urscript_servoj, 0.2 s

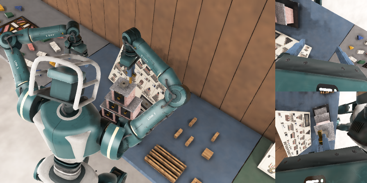R joints 145 35 -98 98 -42 107 -16, 325 -137 410, 0 -1 -100, -99 12 -1, 10. L joints 135 48 -110 107 -59 96 49, 396 212 281, 0 0 -100, 10 99 0, 104. Torso joints 345. Base. Camera -486 -507 1308, 61 25 -75, 42 -91 4
servoj([2.5333, 0.6131, -1.7051, 1.7112, -0.7263, 1.8748, -0.2787]) # right
rq_move(232) # right
servoj([2.3476, 0.8361, -1.9234, 1.8671, -1.0222, 1.6679, 0.8628]) # left
rq_move(14) # left
set_torso([0.345])
set_base([0.000, 0.000, 0.0000])

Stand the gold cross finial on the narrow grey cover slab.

servoj([2.5443, 0.5444, -1.7043, 1.7017, -0.6947, 1.8332, -0.2484]) # right
rq_move(255) # right
servoj([2.3482, 0.8359, -1.9230, 1.8680, -1.0217, 1.6674, 0.8639]) # left
set_base([0.000, 0.000, 0.0002])
